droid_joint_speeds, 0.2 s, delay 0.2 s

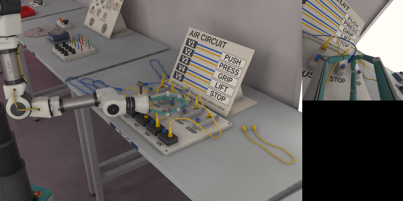R joints -12 0 53 98 11 -9 79, 301 -782 95, 61 -78 -13, -77 -62 14, 4, tips 0 -13 198, 6 4 197, -2 5 198. Torso joints 519. Base. Camera -1042 -1351 902, 78 41 -48, 43 -90 -7

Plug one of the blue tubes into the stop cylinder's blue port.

[0.01, -0.01, 0.01, -0.01, 0.13, -0.02, 0.11, 0.91, 0.000, 0.000, 0.000, 0.000, 0.000, 0.000, 0.000, 0.000, 0.000, 0.000, 0.000, 0.000, 0.00]
